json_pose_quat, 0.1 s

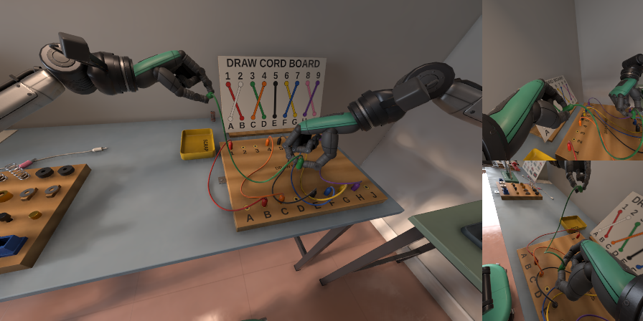R 436 -206 919, -23 25 -94, 75 66 0, 2, tips 17 34 107, 18 56 109, 6 45 62, -10 43 56, -22 41 51. L 586 -18 1023, -10 -78 -62, -59 55 -59, 1, tips 15 -36 124, 16 -58 125, 6 -45 63, -10 -43 56, -22 -42 50. Base. Camera 213 -18 1166, 71 -18 -68, -19 -98 6
{"right": {"position": [0.436, -0.206, 0.919], "rotation": [0.157, -0.404, -0.899, -0.069], "gripper": 0.002, "thumb": [0.017, 0.034, 0.107], "index": [0.018, 0.056, 0.109], "middle": [0.006, 0.045, 0.062], "ring": [-0.010, 0.043, 0.056], "little": [-0.022, 0.041, 0.051]}, "left": {"position": [0.586, -0.018, 1.023], "rotation": [0.176, 0.258, -0.863, 0.397], "gripper": 0.001, "thumb": [0.015, -0.036, 0.124], "index": [0.016, -0.058, 0.125], "middle": [0.006, -0.045, 0.063], "ring": [-0.010, -0.043, 0.056], "little": [-0.022, -0.042, 0.050]}, "base": [0.000, 0.000, 0.000]}

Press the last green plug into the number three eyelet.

{"right": {"position": [0.430, -0.222, 0.887], "rotation": [0.157, -0.411, -0.895, -0.070], "gripper": 0.000, "thumb": [0.017, 0.040, 0.103], "index": [0.021, 0.045, 0.101], "ring": [-0.011, 0.043, 0.056], "little": [-0.021, 0.041, 0.051]}, "left": {"position": [0.570, -0.039, 1.045], "rotation": [0.205, 0.254, -0.828, 0.456], "thumb": [0.017, -0.047, 0.120], "index": [0.018, -0.048, 0.121], "ring": [-0.010, -0.044, 0.055]}}
